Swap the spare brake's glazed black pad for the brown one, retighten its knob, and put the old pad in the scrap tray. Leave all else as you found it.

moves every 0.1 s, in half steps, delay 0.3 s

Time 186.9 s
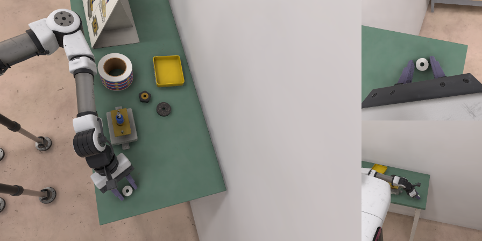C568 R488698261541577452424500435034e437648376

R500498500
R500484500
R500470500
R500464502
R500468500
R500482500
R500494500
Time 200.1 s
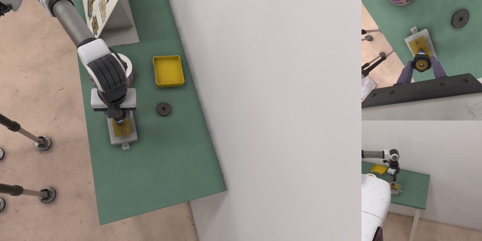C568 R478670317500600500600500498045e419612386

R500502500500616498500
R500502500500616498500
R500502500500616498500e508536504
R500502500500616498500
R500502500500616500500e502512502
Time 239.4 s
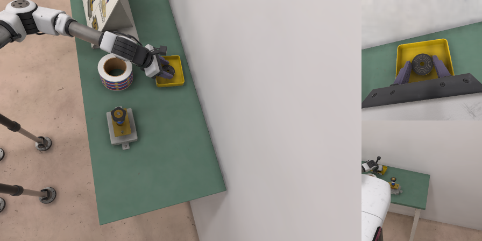C568 R520697378568571518526500403055e395666399

R500476500
R500450498e504466508
R492424496
R480408494500500500526
R460408490
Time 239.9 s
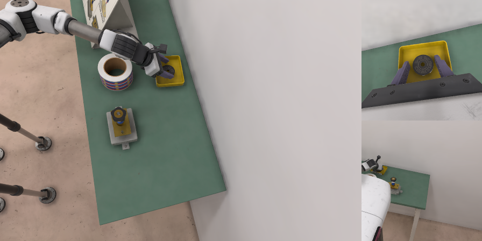C568 R520693378568571518526500403064e396665399

R444418486
R432430483
R428442479
R438458483
R454474488
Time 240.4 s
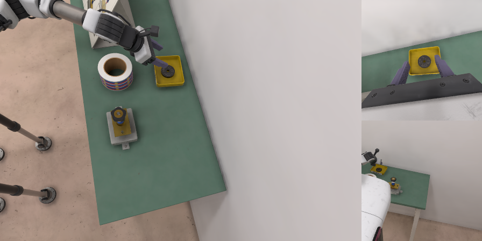C568 R510671376568571518526500403072e392653403

R474488494
hold
hold
hold
hold
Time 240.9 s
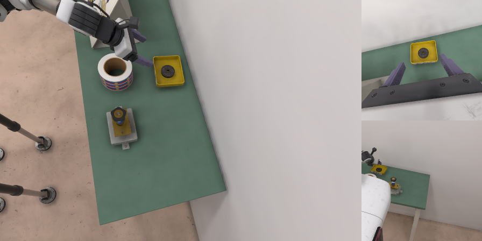C568 R498663372568571518526500403090e383649405

hold
hold
hold
hold
hold
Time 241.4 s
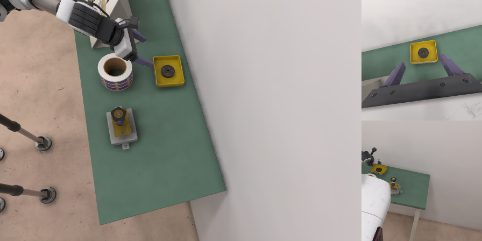C568 R498663372568571518526500403090e383649405

hold
hold
hold
hold
hold
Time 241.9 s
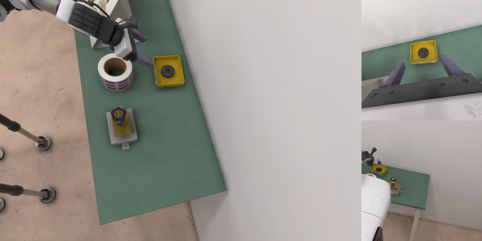C568 R498663372568571518526500403090e383649405

done
